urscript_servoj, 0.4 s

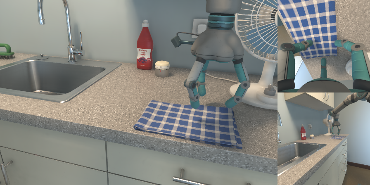R joints 26 27 16 66 0 71 13, 567 -347 971, 0 0 -100, 78 -63 0, 83, tips 0 -52 179, 44 26 179, -44 26 179. Camera 11 -316 1202, 88 26 -39, 29 -96 1
servoj([0.4599, 0.4718, 0.2722, 1.1552, -0.0002, 1.2465, 0.2191])
rq_move(140)
set_thumb([0.000, -0.052, 0.179])
set_index([0.044, 0.026, 0.179])
set_middle([-0.044, 0.026, 0.179])

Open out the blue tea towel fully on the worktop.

servoj([0.4736, 0.5347, 0.2464, 1.0824, -0.0021, 1.2809, -0.0651])
rq_move(160)
set_thumb([0.000, -0.047, 0.178])
set_index([0.038, 0.022, 0.178])
set_middle([-0.039, 0.022, 0.178])
